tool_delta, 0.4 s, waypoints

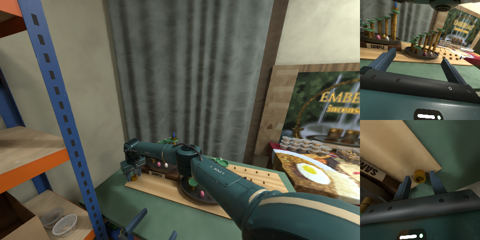R -250 494 528, -14 98 16, -74 0 -67, 46. L -70 416 251, 54 -7 84, 84 0 -54, 110. Base. Head -38 18. Camera 528, 0 31 95, 100 0 0

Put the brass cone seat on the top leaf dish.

R499500500500500500496
